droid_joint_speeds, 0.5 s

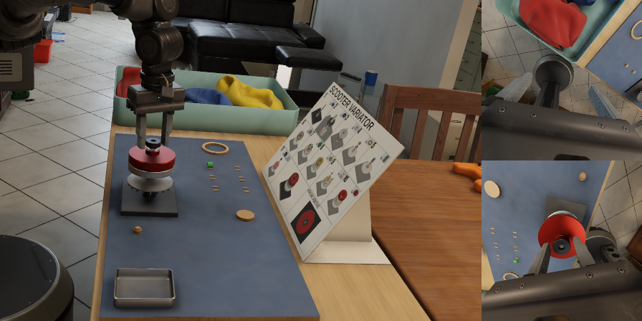R joints 17 118 -22 125 -71 19 26, 286 -563 157, 2 1 -100, -100 -5 -2, 45. L joints 150 -3 -113 102 -47 53 -156, 386 -28 324, 0 0 -100, 0 -100 0, 110. Torso joints 595. Base. Camera -190 -1580 623, 52 75 -40, 85 -52 13

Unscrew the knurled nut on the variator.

[0.00, 0.00, 0.00, 0.00, 0.00, 0.00, 0.01, 0.64, 0.00, 0.00, 0.00, 0.00, 0.00, 0.00, 0.00, 0.00, 0.000, 0.000, 0.000, 0.000]
